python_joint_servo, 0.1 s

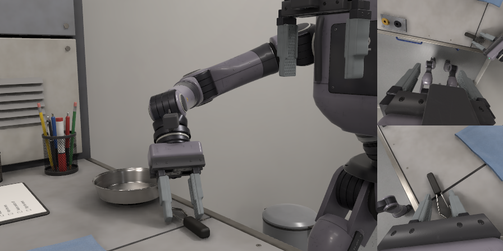R joints 63 37 -72 82 -94 53 -29, 553 -116 19, 26 56 -79, 91 -42 0, 43. L joints 108 17 -86 80 -74 103 -115, 460 74 261, 0 0 -100, 0 -100 0, 94. Torso joints 309. Camera 942 401 278, -61 -78 -17, -79 62 -1
right.servo_j([1.095, 0.641, -1.257, 1.437, -1.644, 0.931, -0.505])
right.gripper.move(0.043)
left.servo_j([1.891, 0.301, -1.493, 1.397, -1.293, 1.789, -2.003])
left.gripper.move(0.094)
torso.move(0.309)

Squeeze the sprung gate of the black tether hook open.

right.servo_j([1.098, 0.643, -1.254, 1.434, -1.638, 0.935, -0.511])
right.gripper.move(0.030)
